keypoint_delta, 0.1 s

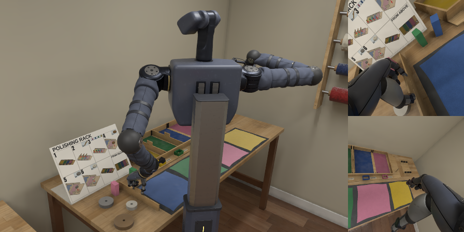R 404 512 1748, 0 100 0, -14 0 99, 96, tips 15 -12 123, 21 106 124, 4 106 125, -13 107 122, -28 104 102. L -150 952 1328, 0 100 0, 77 0 -64, 28, tips 15 -17 124, 15 -77 125, 6 -43 69, -10 -40 61, -21 -40 55. Base. Camera 1009, 1 38 93, 100 -4 0

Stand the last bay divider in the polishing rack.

R500500500 L500495500489499509512499490t501486498i501513498m500500497r500500498l500500498
